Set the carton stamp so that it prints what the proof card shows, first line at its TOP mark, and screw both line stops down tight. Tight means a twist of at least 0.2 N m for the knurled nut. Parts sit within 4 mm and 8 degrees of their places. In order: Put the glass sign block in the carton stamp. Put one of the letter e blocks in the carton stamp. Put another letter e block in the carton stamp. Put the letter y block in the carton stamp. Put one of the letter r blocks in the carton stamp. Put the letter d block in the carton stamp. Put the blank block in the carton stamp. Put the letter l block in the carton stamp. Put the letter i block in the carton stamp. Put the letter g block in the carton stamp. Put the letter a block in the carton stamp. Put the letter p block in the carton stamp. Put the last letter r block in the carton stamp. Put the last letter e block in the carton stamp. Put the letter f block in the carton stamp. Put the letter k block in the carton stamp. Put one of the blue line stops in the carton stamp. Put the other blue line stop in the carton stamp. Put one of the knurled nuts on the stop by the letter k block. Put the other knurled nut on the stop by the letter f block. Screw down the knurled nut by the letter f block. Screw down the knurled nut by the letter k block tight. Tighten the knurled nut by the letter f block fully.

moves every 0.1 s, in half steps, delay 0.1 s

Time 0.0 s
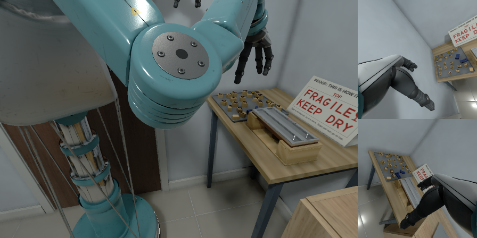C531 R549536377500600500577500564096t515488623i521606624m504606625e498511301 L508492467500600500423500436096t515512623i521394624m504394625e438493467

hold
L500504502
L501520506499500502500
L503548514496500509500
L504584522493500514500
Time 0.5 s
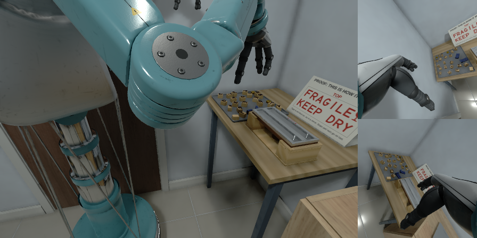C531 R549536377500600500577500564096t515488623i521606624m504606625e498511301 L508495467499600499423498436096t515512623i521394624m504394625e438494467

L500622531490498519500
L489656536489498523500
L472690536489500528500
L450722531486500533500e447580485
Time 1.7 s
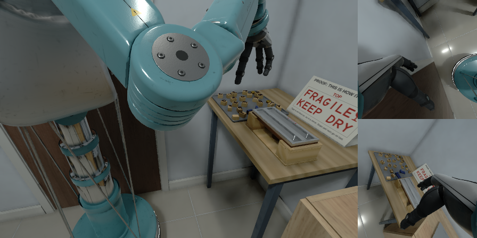C531 R549536377500600500577500564096t515488623i521606624m504606625e498511301 L459609472441577476442439445096t515512623i521394624m504394625e406531459

hold
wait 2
L500500502500500500500
L501496498
L504490493
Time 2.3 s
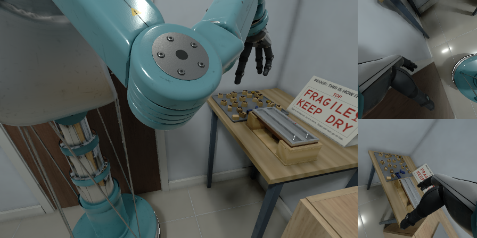C531 R549536377500600500577500564096t515488623i521606624m504606625e498511301 L459609472441577476442439446096t515512623i521394624m504394625e406531459

L506486490
L506488492
hold
hold
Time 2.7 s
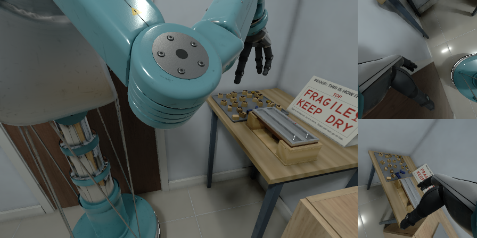C531 R549536377500600500577500564096t515488623i521606624m504606625e498511301 L460608471441577476442439446096t515512623i521394624m504394625e406531459

hold
L504500484
L510500466
L516500450
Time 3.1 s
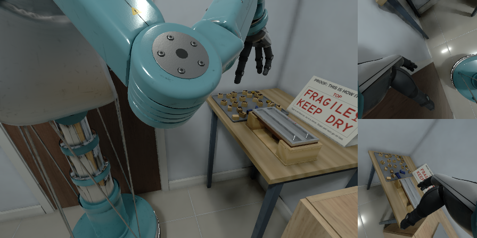C531 R549536377500600500577500564096t515488623i521606624m504606625e498511301 L460607468441577476442439446096t515512623i521394624m504394625e406531458

L520498443
R500500500 L520500441e517498479
L518502448
L510500468
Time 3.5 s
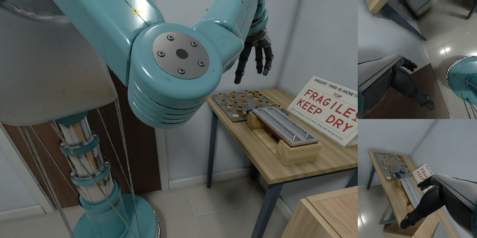C531 R549536377500600500577500564096t515488623i521606624m504606625e498511301 L464607457441577476442439446096t515512623i521394624m504394625e409532453

hold
hold
hold
L496506501
L479528497498498500500
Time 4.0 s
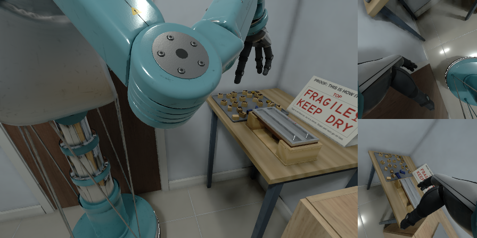C531 R549535377500600500577500564096t515488623i521606624m504606625e498511301 L465607454441577476442439446096t515512623i521394624m504394625e410531451

L442568490493492504500
L396612479489488507500
L347644469488484509500
L298658455488480511500
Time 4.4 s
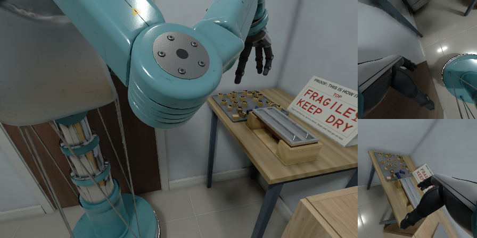C531 R549536377500600500577500564096t515488623i521606624m504606625e498511301 L453621452440574470447435446096t515512623i521394624m504394625e404535449

L258652442489478513500
L231632433491478513500
L222600429493480514500
L232566430495482514500
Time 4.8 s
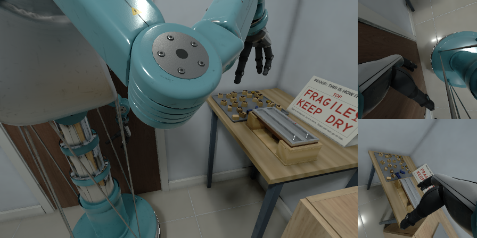C531 R549536377500600500577500564096t515488623i521606624m504606625e498511301 L404652439439565454462426445096t515512623i521394624m504394625e385541443

L270534439499486511500
L323512455500490508500
L392502472500494506500
L454500489
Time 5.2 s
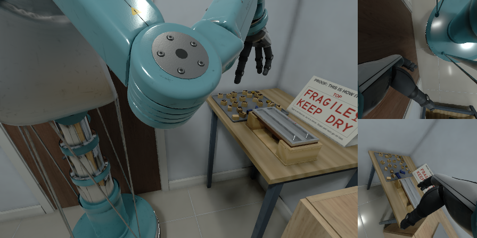C531 R549535377500600500577500564096t515488623i521606624m504606625e498511301 L355661426439559447475422443096t515512623i521394624m504394625e366542436

L489500499
L500500500
hold
hold
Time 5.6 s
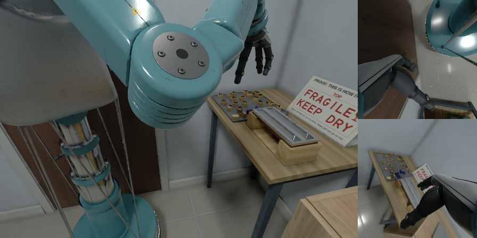C531 R549536377500600500577500564096t515488623i521606624m504606625e498511301 L349661424439558446476421443096t515512623i521394624m504394625e365541436

hold
hold
R499500496 B500500501
R500500492500502500500 B500500503
R499500490 B500500505
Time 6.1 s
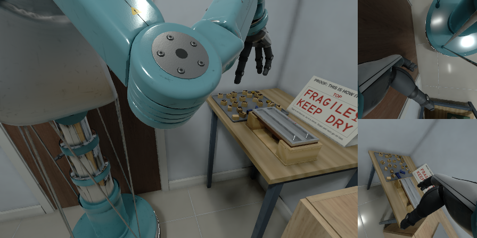C531 R549536377500600500577500564096t515488623i521606624m504606625e498511301 L349661424439558446477421443096t515512623i521394624m504394625e365541436

R499500488500502500500 B500500507
R500500484500504500500 B500500508
R499500480500504500500 B500500510
R498500476500504500500 B500500512
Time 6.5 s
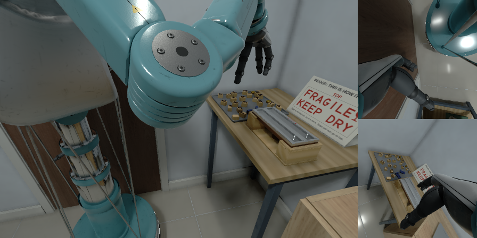C531 R549535377500600500577500563096t515488623i521606624m504606625e498511301 L348661423440558444478421442096t515512623i521394624m504394625e364541435

R499500473500506500500 B500500513
R499500471500506500500 B500500514
R498500468500506500500 B500500516
R497500466500508500500 B500500517
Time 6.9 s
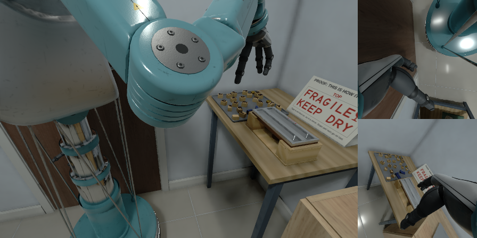C531 R549535377500600501577499564096t515488623i521606624m504606625e498510300 L346661420442558442480421442096t515512623i521394624m504394625e362541433

R497500464498508500500 B500500518
R498502459498508500500 B500500520
R497502457500508500500 B500500521
R497500457500508500500 B500500521
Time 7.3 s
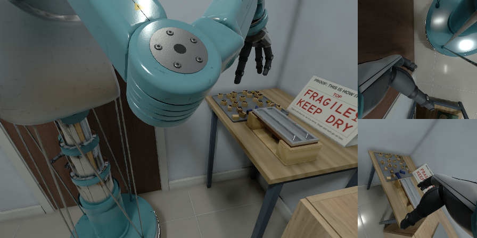C531 R549536377500600500577500564096t515488623i521606624m504606625e498510301 L344661417446558439484421441096t515512623i521394624m504394625e359541430

R497500455500510500500 B500500522
R498500453500510500500 B500500523
R498500453498510500500 B500500523
R498500453498510500500 B500500523
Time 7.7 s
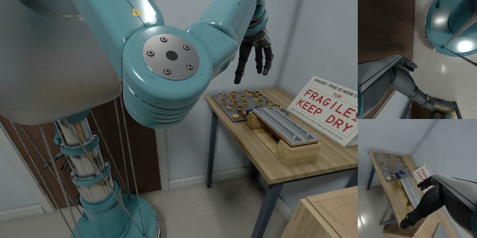C531 R549535377500600501577499564096t515488623i521606624m504606625e496512302 L342661412450558435488421440096t515512623i521394624m504394625e356541427

R496500453500510500500 B500500524
R496500452500510500500 B500500525
R496500452500510500500 B500500524
R498500451500510500500 B500500524
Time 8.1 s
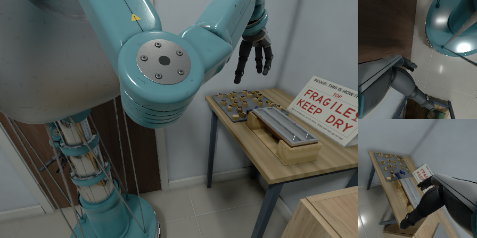C531 R549535377500600501577499564096t515488623i521606624m504606625e494513304 L340661407455558432492421439096t515512623i521394624m504394625e353541423

R498500451498510500500 B500500524
R498500453498510500500 B500500523
R497500455500510500500 B500500522
R497502455500508500500 B500500522
